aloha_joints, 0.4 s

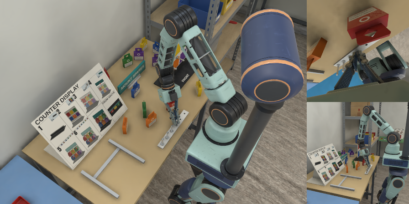R joints 12 42 -9 125 16 44 -5, 264 -56 859, -43 25 -87, -50 -87 0, 7. Torso joints 416. Base. Camera -75 672 2018, 34 -52 -79, -84 -55 0
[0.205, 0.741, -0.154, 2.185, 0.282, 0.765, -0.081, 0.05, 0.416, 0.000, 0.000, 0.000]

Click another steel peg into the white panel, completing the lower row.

[0.208, 0.676, -0.173, 2.214, 0.258, 0.765, -0.093, 0.00, 0.416, 0.000, 0.000, 0.000]
